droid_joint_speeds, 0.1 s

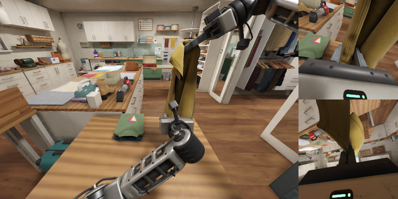R joints 119 37 -87 63 141 -78 138, 531 -106 1301, 17 80 -57, -98 21 0, 3. L joints 35 -12 -57 103 -38 -91 50, 498 -70 1028, 95 4 -31, 5 -100 0, 37. Torso joints 404. Base. Head 3 28. Camera 131 5 1305, 88 5 -47, 5 -100 0

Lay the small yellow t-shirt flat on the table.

[0.00, -0.01, 0.00, 0.00, 0.00, 0.00, 0.00, 0.96, -0.16, 0.15, -0.07, 0.04, -0.02, 0.17, 0.11, 0.66, 0.000, 0.000, 0.000, 0.00, 0.00, 0.00]
